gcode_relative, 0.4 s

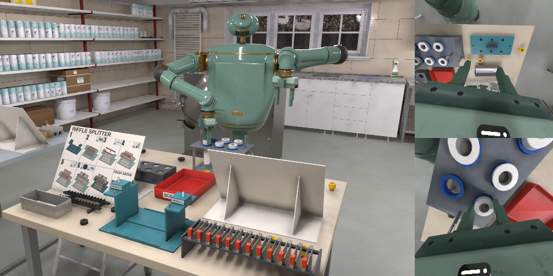R 380 -114 165, 0 0 -100, 85 53 0, 41. L 381 252 375, 0 0 -100, 42 91 0, 58. Base. Camera 2051 271 663, -94 -22 -27, -23 97 1

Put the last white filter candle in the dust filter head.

T1 G91 G1 X-0.1 Y-0.6 Z0.0 A0.0 B0.0 C0.0 S53.8
